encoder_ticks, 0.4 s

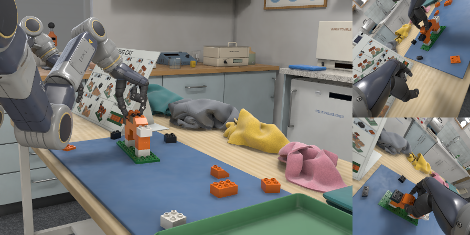R joints -53 50 3 72 -34 -98 45, 487 152 118, 2 -1 -100, 99 -11 2, 16, tips 15 25 124, 15 67 125, 7 45 63, -10 42 56, -22 41 51. L joints 70 34 -24 107 57 -114 -42, 378 391 122, 0 -1 -100, -86 51 -1, 25, tips 15 -19 124, 15 -75 125, 6 -44 74, -10 -40 66, -21 -39 59. Torso joints 534. Base. Camera 44 -829 338, 50 84 -22, 86 -51 2
1442,2618,2082,2869,1657,938,2559,16,15,25,124,15,67,125,7,45,63,-10,42,56,-22,41,51,2844,2438,1775,3267,2697,747,1565,25,15,-19,124,15,-75,125,6,-44,74,-10,-40,66,-21,-39,59,534,0,0,2048

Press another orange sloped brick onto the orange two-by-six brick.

1442,2613,2082,2867,1657,944,2562,0,15,35,122,16,57,123,7,45,62,-10,42,57,-21,41,52,2844,2438,1775,3268,2697,747,1565,25,16,-19,124,15,-75,125,6,-44,74,-10,-40,66,-21,-39,59,534,0,0,2048
